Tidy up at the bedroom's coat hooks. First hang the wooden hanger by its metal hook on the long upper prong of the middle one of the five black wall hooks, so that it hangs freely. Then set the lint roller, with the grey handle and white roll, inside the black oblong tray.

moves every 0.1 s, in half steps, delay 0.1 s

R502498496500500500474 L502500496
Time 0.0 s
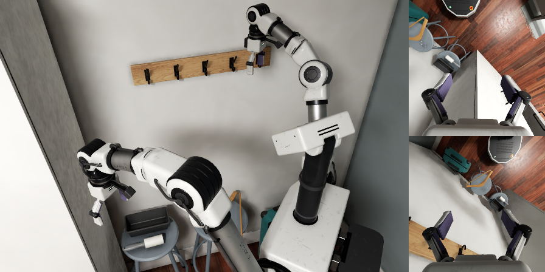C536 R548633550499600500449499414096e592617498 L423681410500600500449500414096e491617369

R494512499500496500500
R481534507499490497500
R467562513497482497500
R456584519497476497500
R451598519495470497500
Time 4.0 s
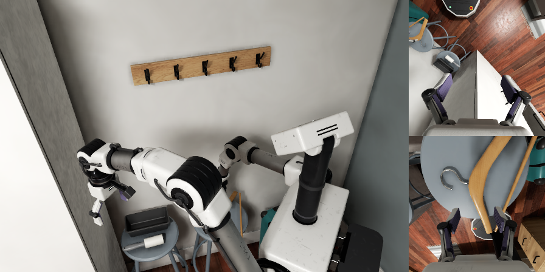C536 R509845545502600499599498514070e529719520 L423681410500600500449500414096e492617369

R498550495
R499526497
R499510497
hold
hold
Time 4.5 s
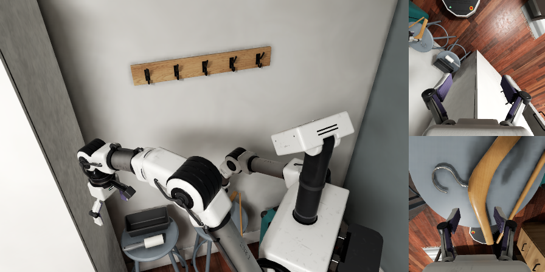C536 R509852545501600499599499516070e530727518 L423681410500600500449500414096e492617369

hold
hold
hold
R502496496
R502494496
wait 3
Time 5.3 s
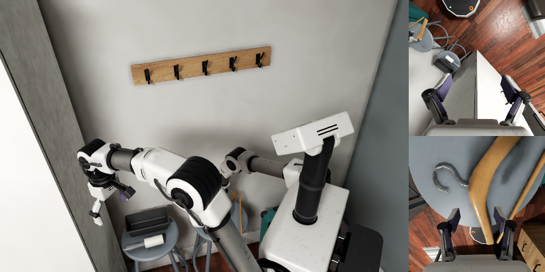C536 R509852545500600500599500516070e530726518 L423681410500600500449500414096e492617369

R505516498502502501500
R506534496
R507548494500502500500
R503546497
R503542499
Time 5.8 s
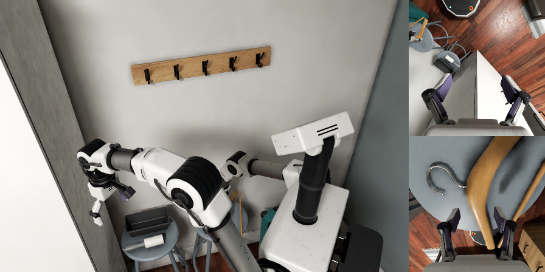C536 R510860545501600500599499515070e532736516 L423681410500600500449500414096e492617369

R503532499
R503518499
hold
R501498498
hold
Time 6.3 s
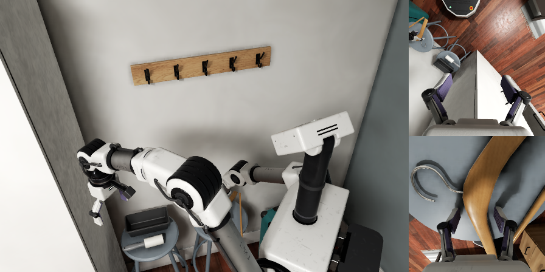C536 R510865545500600500599500515070e534742514 L423681410500600500449500414096e492617369

hold
R502496496500500500460
R502496496500500500460
R501498498500500500460
R503498499502500501460
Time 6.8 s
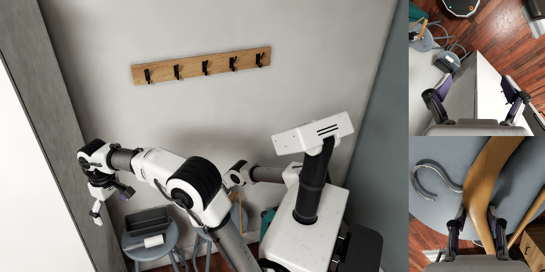C536 R510865545500600500599500515045e533741514 L423681410500600500449500414096e492617369

R503498499500500500490
R503498499500500500490
R501498498500500500490
hold
hold
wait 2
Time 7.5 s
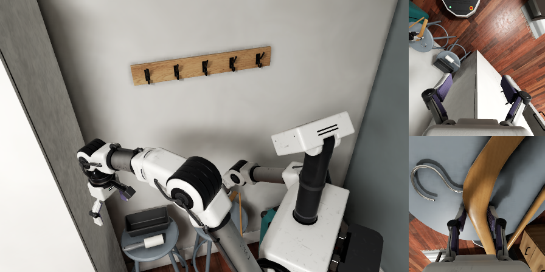C536 R510865545500600500599500515045e533741514 L423681410500600500449500414096e492617369

R501484498
R502466501500502500500
R499436506503504499500
R495412511503506497500
R488392516505508498500
R486384520506512496500
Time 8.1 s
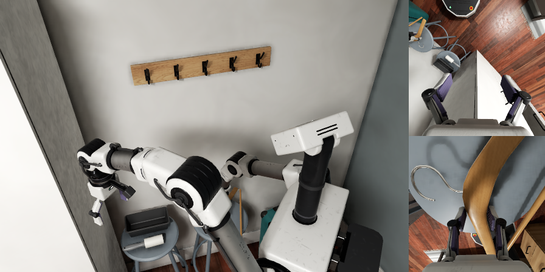C536 R509852546500600502599500512045e530723519 L423681410500600500449500414096e492617369

R484382521508514497500
R484384521510516498500
R484390519511516501500
R487394518513514501500
R487400518512514503500
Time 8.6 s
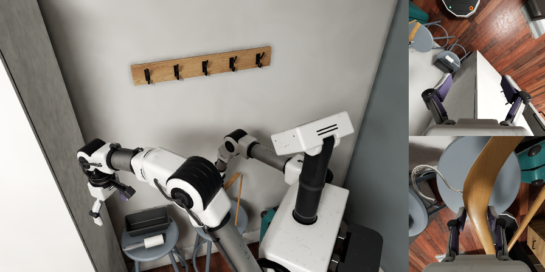C536 R505825552500600509600500500045e529697523 L423681410500600500449500414096e492617369

R487404518512514503500
R490406517514516504500
R491408515515514505500
R491412515515514507500
R491412515515514507500
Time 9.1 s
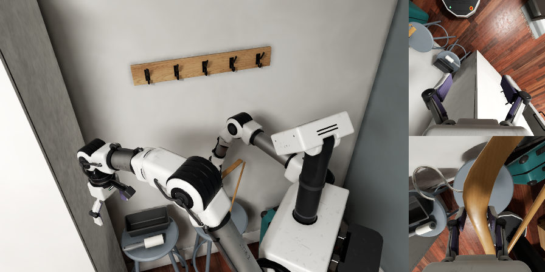C536 R501802556497598520599505488045e533677522 L423681410500600500449500414096e492617369

R491414514515514509500
R492412512515514509500
R494414513517514510500
R494412513517516510500
R495412511518514513500
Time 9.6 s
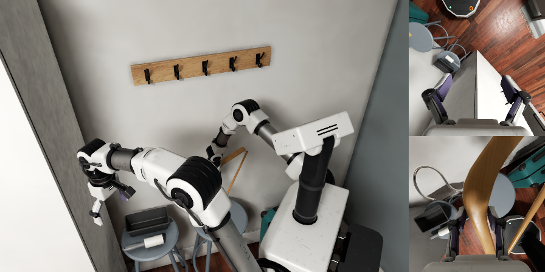C536 R499780561492593535596517476045e539661520 L423681410500600500449500414096e492617369

R495410511520514514500
R495408511522514515500
R495406511523516517500
R495402511526516521500
R495400511527516522500
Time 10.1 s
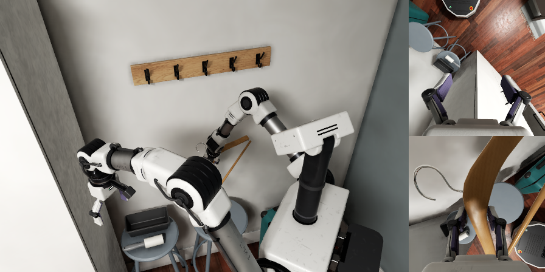C536 R497760564485585550589533470045e546646515 L423681410500600500449500414096e492617369

R495398511529514522500
R497396512528514524500
R498398510530514525500
R498398510530514525500
R498402510532512526500
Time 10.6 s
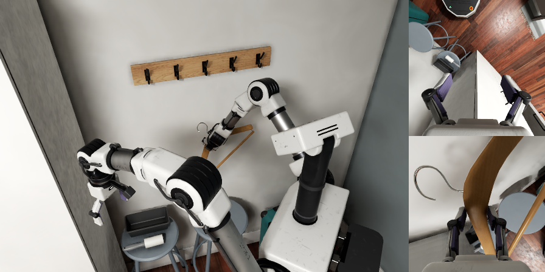C536 R496733567476564573575560471045e553635508 L423681410500600500449500414096e491617369

R498404510532512526500
R500406509529512527500
R500404509529512527500
R502406510530510525500
R502406510532510526500
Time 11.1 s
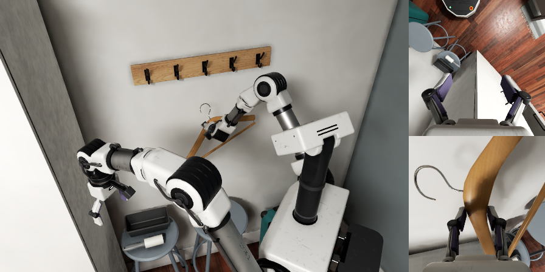C536 R495712570472541587558579481045e557628501 L423681410500600500449500414096e491617369

R501404512531510528500
R500400515530510530500
R497394525529508529500
R495392535527508528500
R493392543522506524500
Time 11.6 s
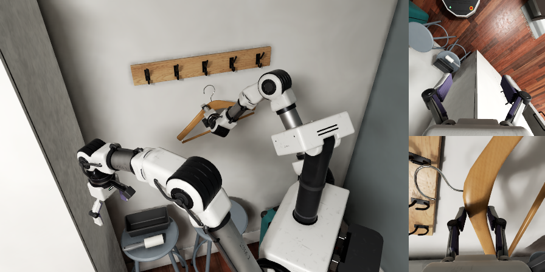C536 R494685576474510596534594500045e560625499 L423681410500600500449500414096e491617369

R494398546516504518500
R497414534510502511500
R500434520
R502458505
R502476501
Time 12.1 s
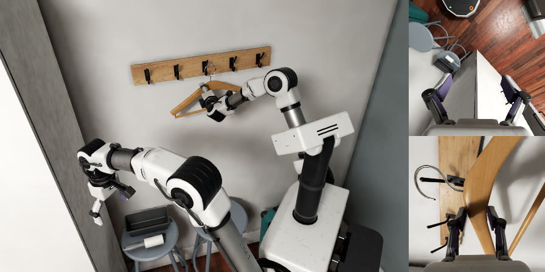C536 R493667584475500597525597506045e565623499 L423681410500600500449500414096e491617369

hold
hold
hold
hold
hold
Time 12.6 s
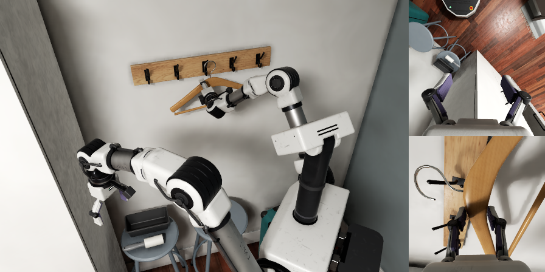C536 R493666584475500597525597506045e565623499 L423681410500600500449500414096e491617369

R503498493
hold
hold
hold
R498488504502506501500
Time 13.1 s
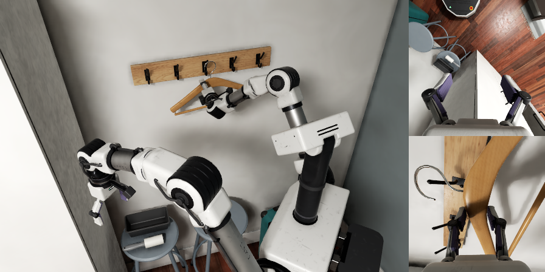C536 R493666584475500597525597506045e565623499 L423681410500600500449500414096e491617369

R498480510503512499500
R493476519505514498500
R492478527506514496500
R495490535504510495500
R498506537
